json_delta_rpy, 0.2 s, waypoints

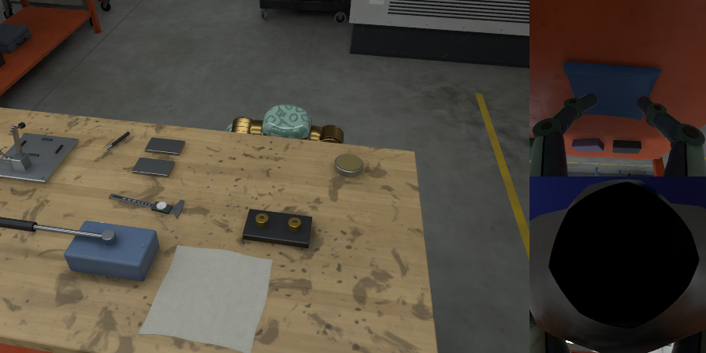R 383 -400 363, 80 -17 -58, 20 98 -1, 83, tips 0 -49 97, 0 49 97. L 398 145 301, 35 0 -94, 0 100 0, 30, tips 0 20 97, 0 -20 97. Camera 1512 157 1829, -73 -13 -67, -17 99 0

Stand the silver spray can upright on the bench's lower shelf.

{"right": {"position": {"x": -6.4, "y": 0.6, "z": 4.6}, "thumb": {"thumb_x": 0.0, "thumb_y": -0.7, "thumb_z": 0.1}, "index": {"index_x": 0.0, "index_y": 0.2, "index_z": -0.2}}, "left": {"position": {"x": 0.0, "y": 0.2, "z": -0.2}, "rotation": {"roll": 0.0, "pitch": 0.1, "yaw": 0.0}, "grip": 0.36, "thumb": {"thumb_x": 0.0, "thumb_y": 0.1, "thumb_z": 0.0}, "index": {"index_x": 0.0, "index_y": -0.4, "index_z": 0.1}}}
